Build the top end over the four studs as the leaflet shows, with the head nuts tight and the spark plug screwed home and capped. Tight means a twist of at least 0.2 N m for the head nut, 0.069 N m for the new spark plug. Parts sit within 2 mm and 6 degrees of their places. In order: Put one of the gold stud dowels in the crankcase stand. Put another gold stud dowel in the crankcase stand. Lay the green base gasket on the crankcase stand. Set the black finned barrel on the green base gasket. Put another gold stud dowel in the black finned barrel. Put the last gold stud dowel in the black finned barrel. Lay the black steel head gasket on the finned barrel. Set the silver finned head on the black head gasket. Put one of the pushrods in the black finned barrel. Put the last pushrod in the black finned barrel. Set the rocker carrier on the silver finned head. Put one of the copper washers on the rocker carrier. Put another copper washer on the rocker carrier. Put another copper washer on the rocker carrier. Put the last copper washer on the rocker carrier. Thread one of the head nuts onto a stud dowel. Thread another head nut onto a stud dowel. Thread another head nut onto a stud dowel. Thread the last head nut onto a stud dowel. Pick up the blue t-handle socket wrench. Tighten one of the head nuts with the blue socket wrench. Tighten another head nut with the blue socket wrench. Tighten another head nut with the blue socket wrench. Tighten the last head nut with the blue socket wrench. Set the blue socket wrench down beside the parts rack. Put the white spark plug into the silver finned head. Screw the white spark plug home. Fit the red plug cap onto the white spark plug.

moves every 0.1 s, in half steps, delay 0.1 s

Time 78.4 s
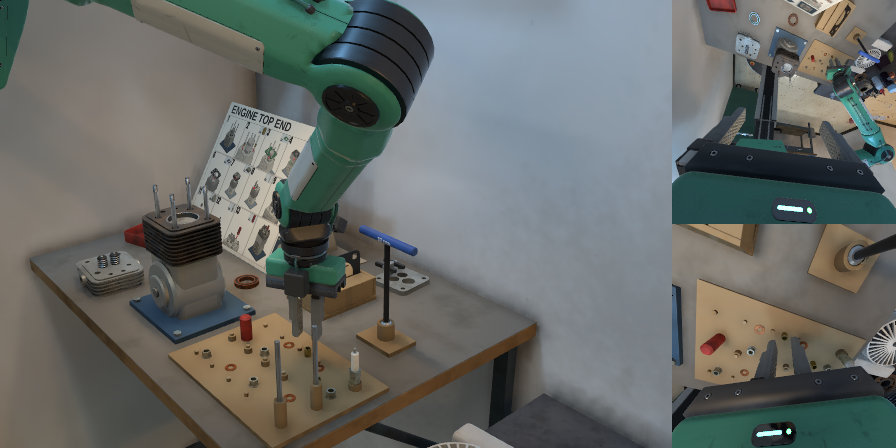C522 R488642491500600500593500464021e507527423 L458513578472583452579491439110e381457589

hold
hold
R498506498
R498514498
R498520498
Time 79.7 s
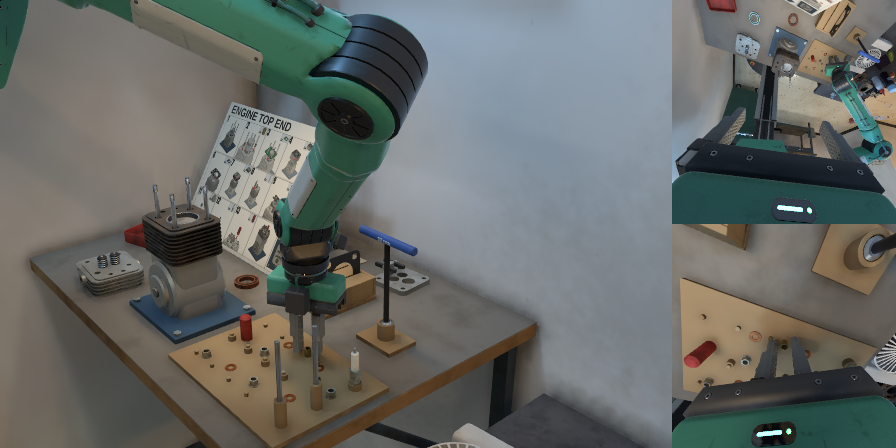C522 R488648491500600500593500464021e506530425 L458513579472583452579491439110e381458589

R498498498500500500500
hold
R498498500
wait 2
R496486501
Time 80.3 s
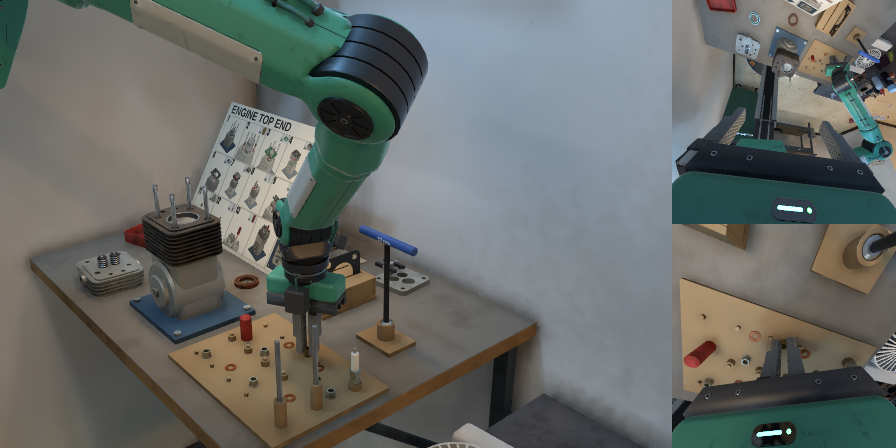C522 R488648491500600500593500464010e506530425 L458513579472583452579491439110e381458589

R496470501
R494448501
R489430506
R477422511
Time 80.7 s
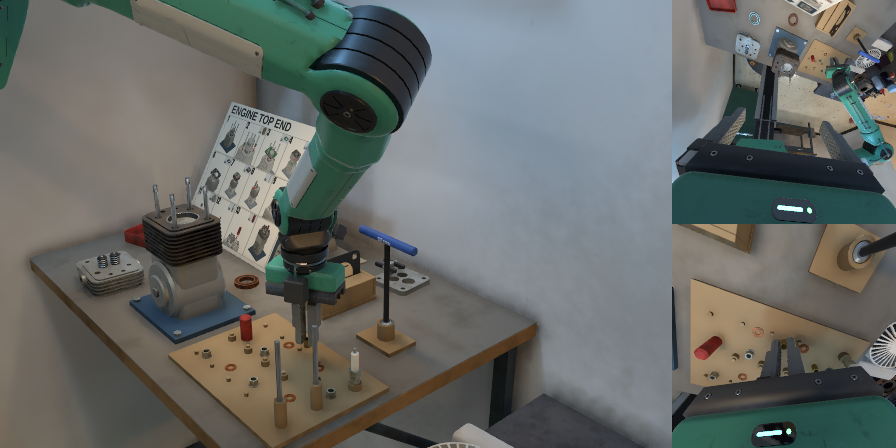C522 R488642491500600500593500464010e507527423 L458513579472583452579491439110e381458589

R460420520
R436420531
R417422542
R410424547
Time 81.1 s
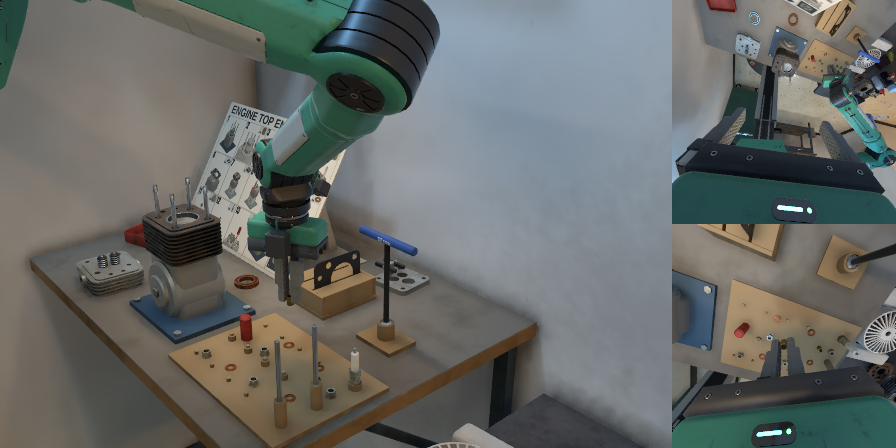C522 R480625496500600500593500464010e509522421 L458513578472583452579491439110e381458589

R410426549e507512562
R408426551e506514574
R409424553e504516584
R411422553
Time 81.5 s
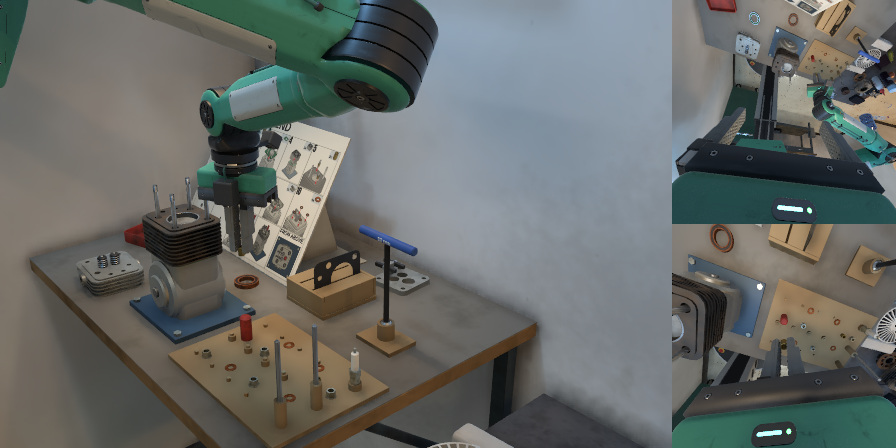C522 R458607508500600500593500464010e510526438 L458513579472583452579491439110e381457589

R412424551
R417432544
R428442536
R447460526
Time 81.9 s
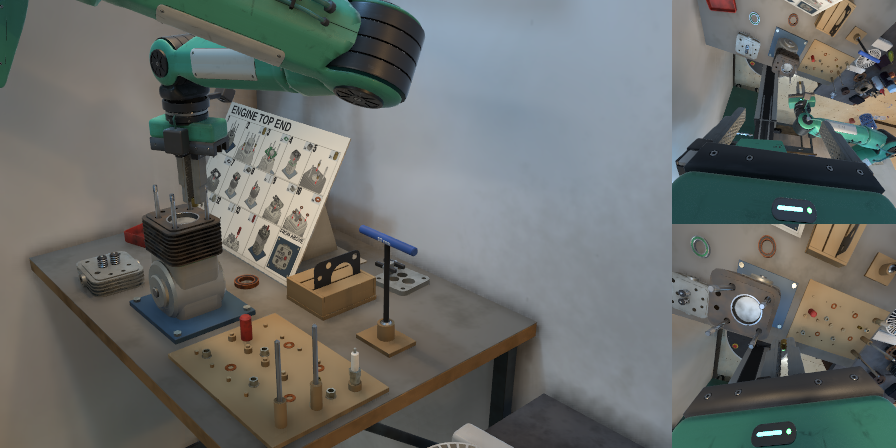C522 R442593517500600500593500464010e509529454 L458513579472583452579491439110e381457589

R464480517
R479502509
R490516503
R496514499
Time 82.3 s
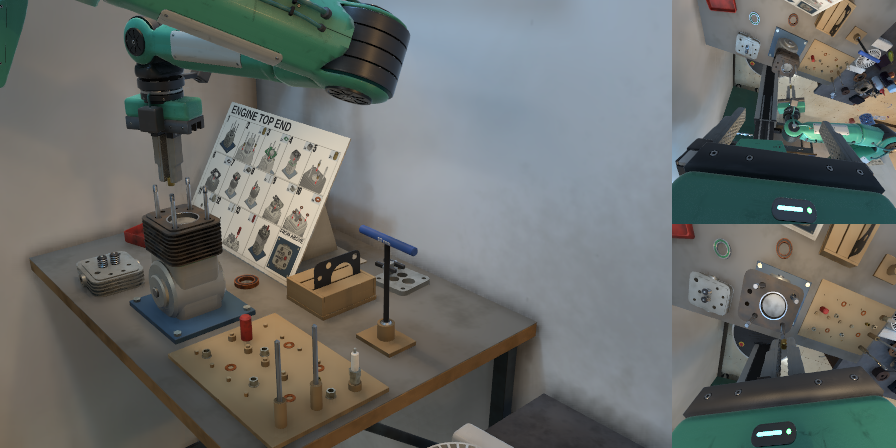C522 R434589522500600500593500464010e506531464 L458513579472583452579491439110e381457589

hold
hold
hold
hold
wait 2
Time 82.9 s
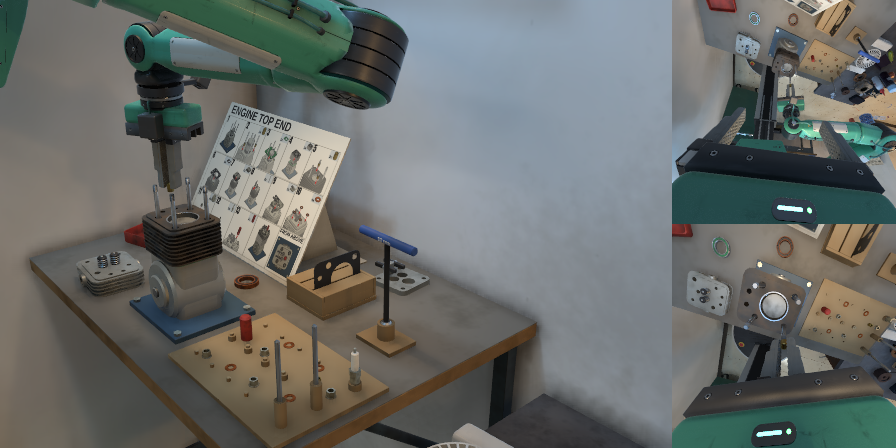C522 R434590522500600500593500464010e506532464 L458513579472583452579491439110e381457589

R498498500
R498500502
R499500504
R498502502
hold
R496502499
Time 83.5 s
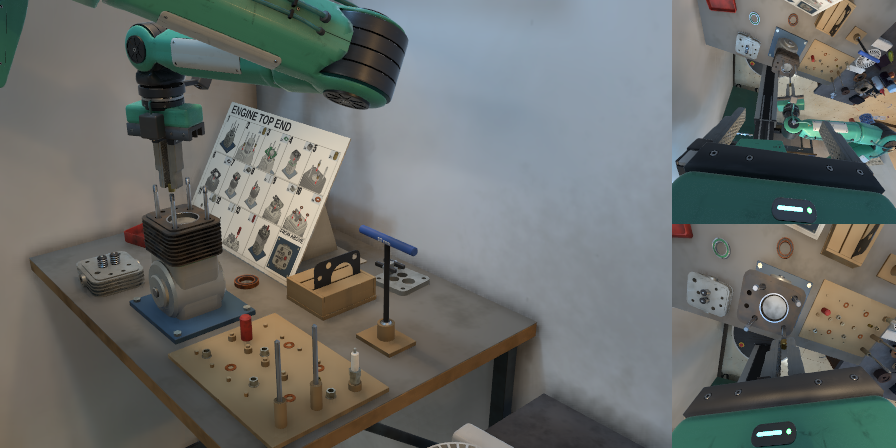C522 R434591522500600500593500464010e506532464 L458513579472583452579491439110e381457589

hold
R496502499
R496502499
hold
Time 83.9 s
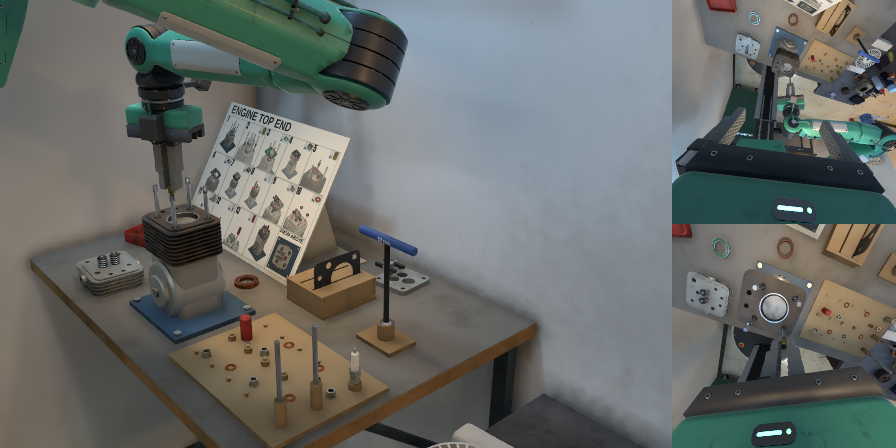C522 R434592522500600500593500464010e506532464 L458513579472583452579491439110e381457589

R496502499
R496504499
R496506501
R496506501
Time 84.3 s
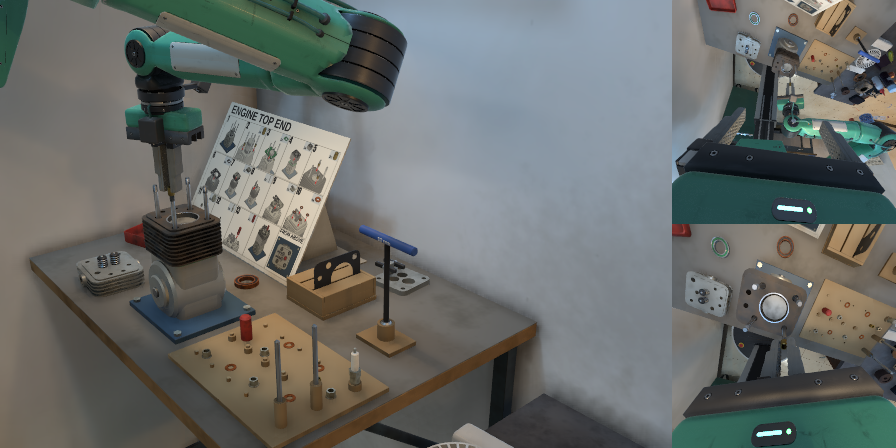C522 R434592522500600500593500464010e506533464 L458513579472583452579491439110e381457589

hold
R496500501
hold
hold
R496510501
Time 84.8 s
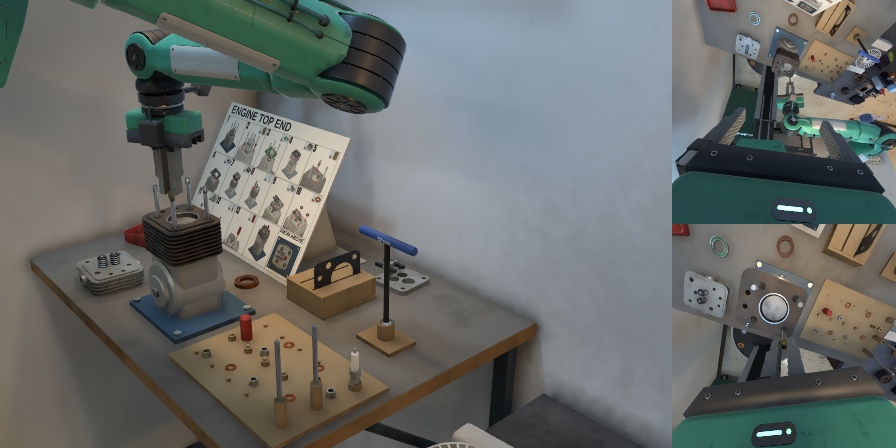C522 R434593522500600500593500464010e505533464 L458513578472583452579491439110e381457589

R496522501
R498540502
R498550502
R496544503
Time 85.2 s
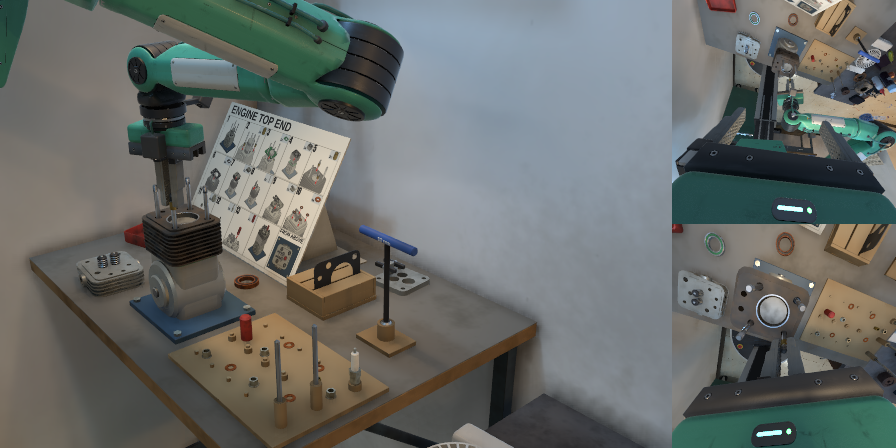C522 R434600522500600499593500464010e505535463 L458513578472583452579491439110e381457589

R496532501
R498520500
R498514500
hold
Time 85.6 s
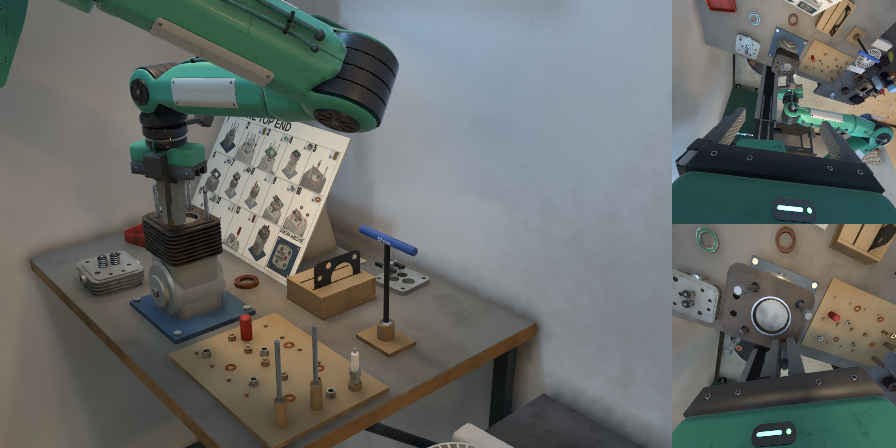C522 R434607522500600500593500464010e503538462 L458513579472583452579491439110e381457589

R496502501
hold
hold
R498498500502500500508
hold
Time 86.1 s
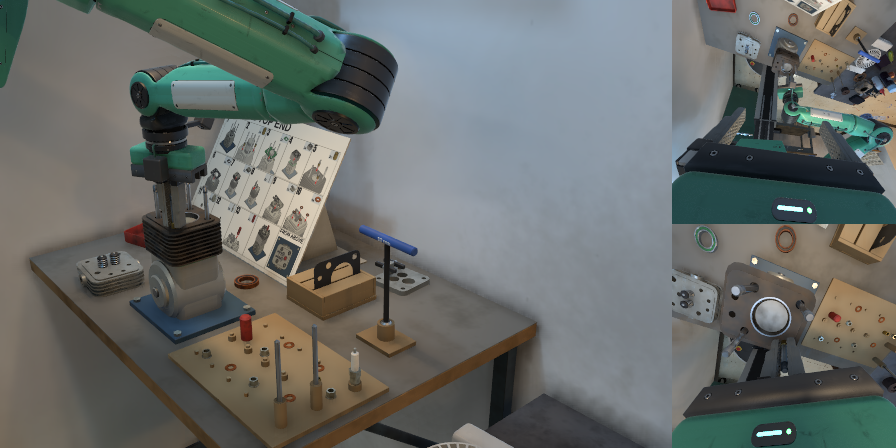C522 R434607522500600500593500464010e503539462 L458513578472583452579491439110e381457589

hold
hold
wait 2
R496498499
R496496499
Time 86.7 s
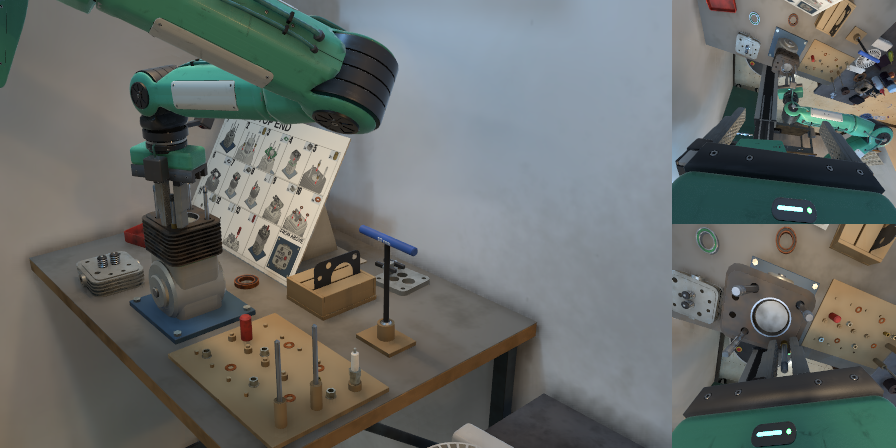C522 R434607522500600500593500464018e503539462 L458513579472583452579491439110e381457589

R496486499
R498472500
R500448500
R502428498
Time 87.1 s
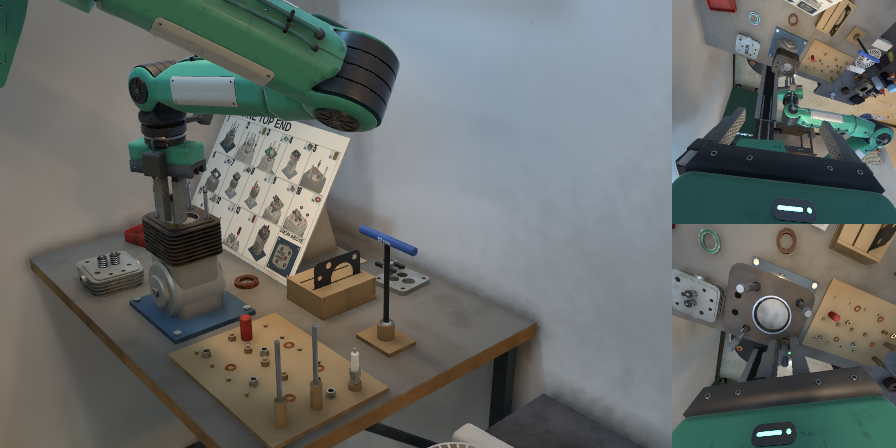C522 R434603522500600500593500464018e504536462 L458513579472583452579491439110e381457589

R507428491498508500500
R514444484498516500500
R525476474500528500500
R535508465500540500500
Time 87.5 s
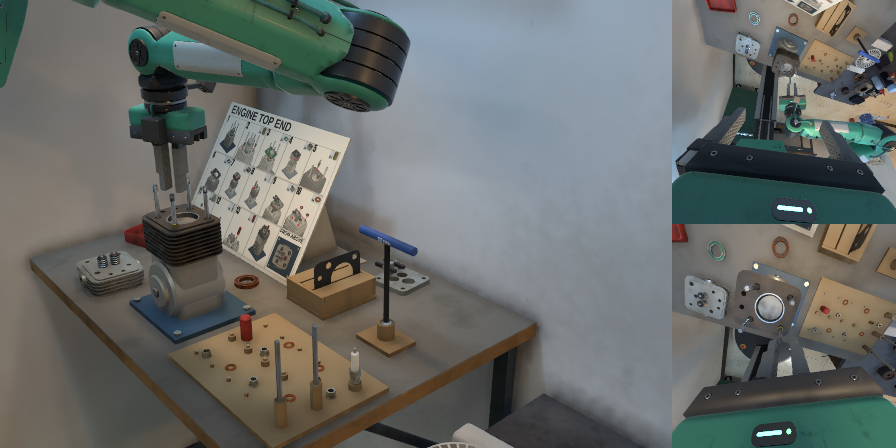C522 R436591520500600500591500459018e507531461 L458513579472583452579491439110e381457589

R546534455500552498500
R555548448500560498506
R561554443500566500500
R563556443500568500496
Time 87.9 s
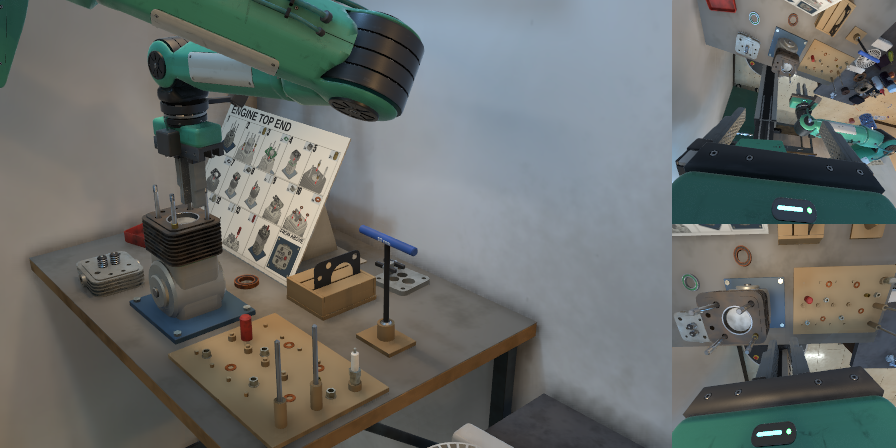C522 R446596511500600500570500428024e508531444 L458513578472583452579491439110e381457589

R561556445500568500500
R561556445500568500500
R563558445500568498500
R565560442500568498500
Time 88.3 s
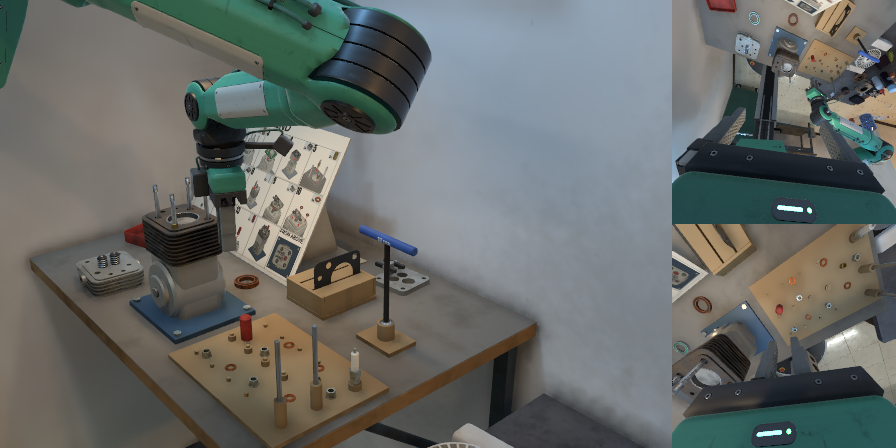C522 R460609499500600500525500403020e507528423 L458513578472583452579491439110e381457589

R567560442500568500500
R567560442500568500500
R562560441500568500500
R561558443502568498500
